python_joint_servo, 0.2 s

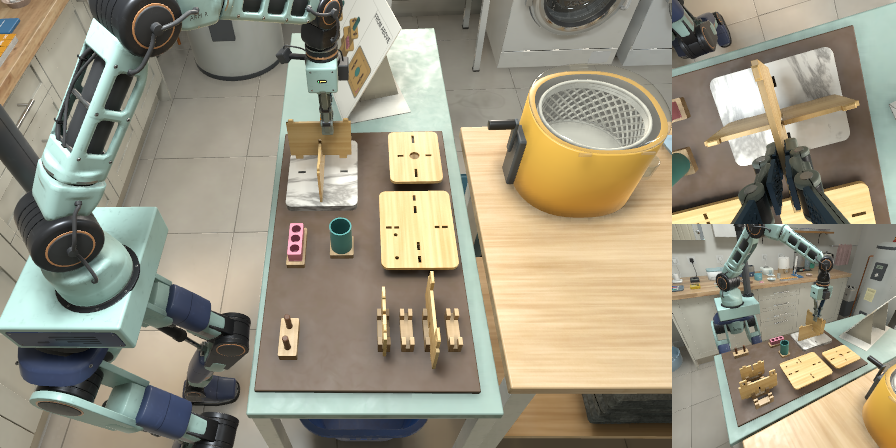R joints -39 36 8 82 -5 62 48, 433 392 183, 0 0 -100, 0 100 0, 5. Torso joints 330. Base. Camera 515 -478 953, -6 61 -79, 100 3 -5
arm.servo_j([-0.678, 0.627, 0.139, 1.436, -0.090, 1.087, 0.830])
arm.gripper.move(0.005)
torso.move(0.330)
base.move(0.000, 0.000, 0.000)

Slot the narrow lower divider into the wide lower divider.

arm.servo_j([-0.674, 0.657, 0.139, 1.478, -0.092, 1.007, 0.822])
arm.gripper.move(0.000)
